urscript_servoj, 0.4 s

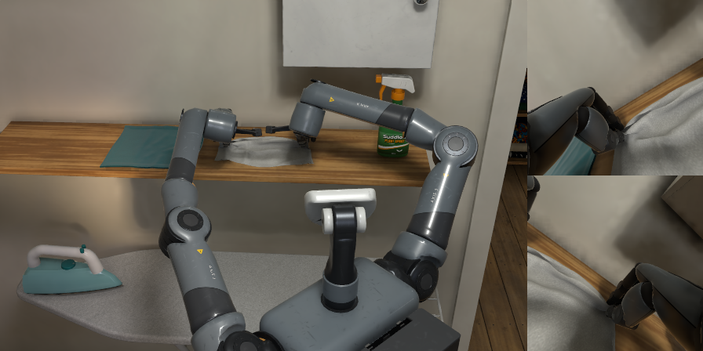R joints -19 132 39 97 -103 77 -105, 564 -380 1329, 26 -26 -93, 65 -67 37, 0, tips 16 32 123, 23 45 123, 6 44 123, -13 48 121. L joints 113 14 -81 34 -85 41 -162, 708 -230 1327, 36 -23 -91, -76 49 -42, 0, tips 16 -31 123, 23 -45 123, 6 -46 124, -13 -48 121. Torso joints 725. Camera -562 665 2200, 65 -53 -54, -64 -77 -2
servoj([-0.3322, 2.3038, 0.6802, 1.6919, -1.8053, 1.3523, -1.8387]) # right
rq_move(255) # right
set_thumb([0.016, 0.032, 0.123]) # right
set_index([0.023, 0.045, 0.123]) # right
set_middle([0.006, 0.044, 0.123]) # right
set_ring([-0.013, 0.048, 0.121]) # right
servoj([1.9781, 0.2432, -1.4151, 0.5867, -1.4811, 0.7180, -2.8360]) # left
rq_move(255) # left
set_thumb([0.016, -0.031, 0.123]) # left
set_index([0.023, -0.045, 0.123]) # left
set_middle([0.006, -0.046, 0.124]) # left
set_ring([-0.013, -0.048, 0.121]) # left
set_torso([0.725])

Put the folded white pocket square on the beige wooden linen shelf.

rq_move(137) # right
set_thumb([0.017, 0.014, 0.124]) # right
set_index([0.027, 0.079, 0.124]) # right
set_middle([0.006, 0.078, 0.125]) # right
set_ring([-0.015, 0.077, 0.122]) # right
servoj([1.9783, 0.2437, -1.4154, 0.5876, -1.4814, 0.7179, -2.8348]) # left
rq_move(137) # left
set_thumb([0.017, -0.014, 0.124]) # left
set_index([0.026, -0.076, 0.125]) # left
set_middle([0.006, -0.078, 0.125]) # left
set_ring([-0.015, -0.076, 0.121]) # left
